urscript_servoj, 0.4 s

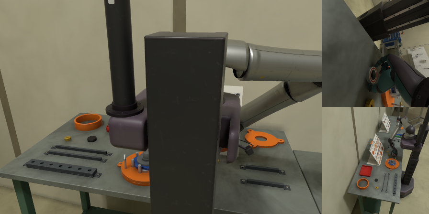R joints 69 96 38 114 -60 53 -158, 212 17 15, 7 48 -87, -97 24 5, 40, tips 13 8 124, 15 84 125, 6 43 73, -10 40 63, -21 39 57. Torso joints 915. Base. Camera -562 -92 586, 89 28 -36, 29 -96 -1
servoj([1.2003, 1.6772, 0.6665, 1.9831, -1.0415, 0.9226, -2.7543])
rq_move(148)
set_thumb([0.013, 0.008, 0.124])
set_index([0.015, 0.084, 0.125])
set_middle([0.006, 0.043, 0.073])
set_ring([-0.010, 0.040, 0.063])
set_little([-0.021, 0.039, 0.057])
set_torso([0.915])
set_base([0.000, 0.000, 0.0000])

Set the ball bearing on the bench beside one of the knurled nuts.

servoj([1.2099, 1.6572, 0.6867, 2.0063, -1.0340, 0.9390, -2.7386])
rq_move(144)
set_thumb([0.021, 0.007, 0.125])
set_middle([0.006, 0.043, 0.074])
set_ring([-0.010, 0.040, 0.065])
set_little([-0.021, 0.039, 0.059])
set_base([0.000, 0.000, -0.0001])
